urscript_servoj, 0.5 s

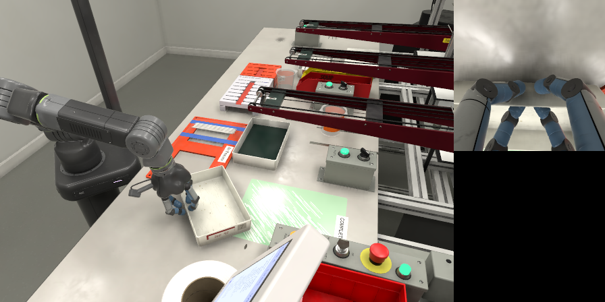R joints 23 46 71 87 144 -69 98, 504 259 40, 1 21 -98, -66 73 15, 21, tips 0 -18 146, 20 0 146, 0 19 147, -18 0 147. Camera 1113 150 684, -73 29 -61, 41 91 -6
servoj([0.3961, 0.7992, 1.2376, 1.5193, 2.5074, -1.2053, 1.7125])
rq_move(220)
set_thumb([0.000, -0.018, 0.146])
set_index([0.020, 0.000, 0.146])
set_middle([0.000, 0.019, 0.147])
set_ring([-0.018, 0.000, 0.147])

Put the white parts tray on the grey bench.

rq_move(251)
set_thumb([0.000, -0.009, 0.146])
set_index([0.012, 0.000, 0.146])
set_middle([0.000, 0.009, 0.146])
set_ring([-0.007, 0.000, 0.146])
